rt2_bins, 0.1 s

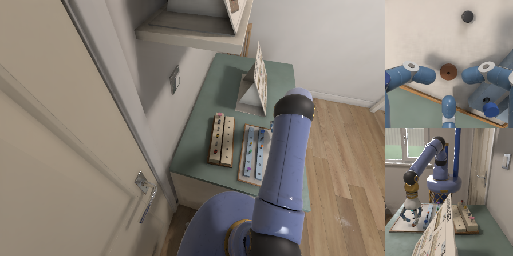R 621 -126 34, 0 0 -100, 0 100 0, 36, tips 0 -26 133, 22 13 133, -23 13 132. Base. Camera 11 172 782, 57 17 -80, 28 -96 0

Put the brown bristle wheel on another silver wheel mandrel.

0 128 128 128 128 128 128 191 128 128 128 128 128 128 128 128 128 128 128 128
